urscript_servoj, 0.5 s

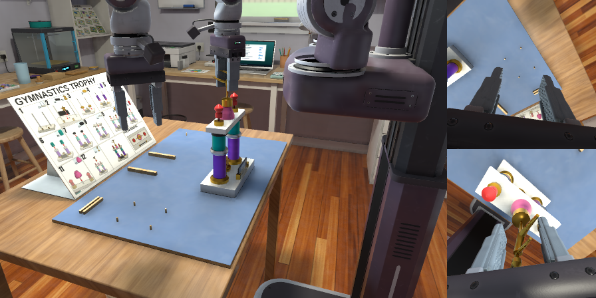R joints -36 9 32 113 0 27 167, 310 -8 286, 0 0 -100, 76 -65 0, 46. L joints 18 15 31 106 0 28 -63, 381 293 275, 0 0 -100, 71 70 0, 53. Torso joints 807. Base. Camera 41 790 471, 30 -86 -40, -94 -33 0
servoj([-0.6280, 0.1506, 0.5534, 1.9642, -0.0058, 0.4712, 2.9109]) # right
rq_move(129) # right
servoj([0.3107, 0.2537, 0.5354, 1.8565, -0.0018, 0.4957, -1.0994]) # left
rq_move(112) # left
set_torso([0.807])
set_base([0.000, 0.000, 0.0000])

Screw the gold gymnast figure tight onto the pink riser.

servoj([-0.6288, 0.1531, 0.5529, 1.9622, -0.0062, 0.4743, 2.9092]) # right
rq_move(254) # right
servoj([0.3111, 0.2545, 0.5352, 1.8555, -0.0015, 0.4961, -1.1001]) # left
set_base([0.000, 0.000, -0.0001])
